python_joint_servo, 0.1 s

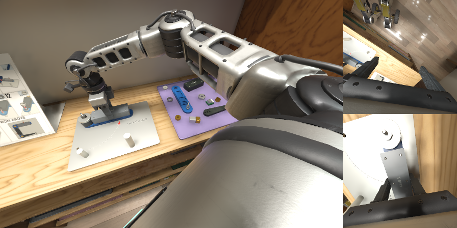R joints 94 18 -108 73 -81 75 -14, 520 -82 51, 0 0 -100, 92 -38 0, 48. L joints 3 126 27 112 135 -99 34, 300 310 353, 0 0 -100, 0 100 0, 110. Torso joints 365. Base. Head -42 50. Camera 97 -52 434, 48 -43 -77, -67 -74 0
right.servo_j([1.636, 0.308, -1.887, 1.275, -1.421, 1.309, -0.241])
right.gripper.move(0.048)
left.servo_j([0.047, 2.199, 0.478, 1.960, 2.360, -1.731, 0.601])
left.gripper.move(0.110)
torso.move(0.365)
base.move(0.000, 0.000, 0.000)
head.move(-0.734, 0.873)

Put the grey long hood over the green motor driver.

right.servo_j([1.635, 0.307, -1.888, 1.273, -1.422, 1.308, -0.234])
right.gripper.move(0.038)
head.move(-0.733, 0.872)
